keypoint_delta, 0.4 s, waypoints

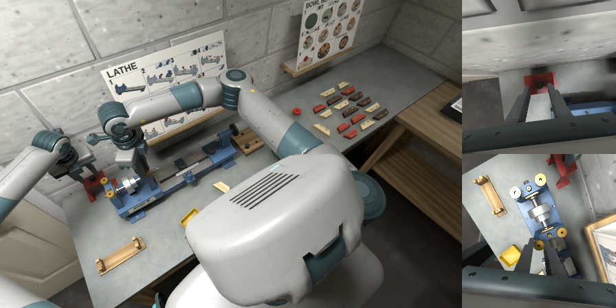R -287 706 422, 0 100 0, -3 0 100, 23. L -525 790 450, -12 98 17, 81 0 59, 42. Base. Camera 926, 1 82 58, 100 -1 0

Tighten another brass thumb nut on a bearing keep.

R500503500499500523500500477 L500502500499500501500500500 B500500500
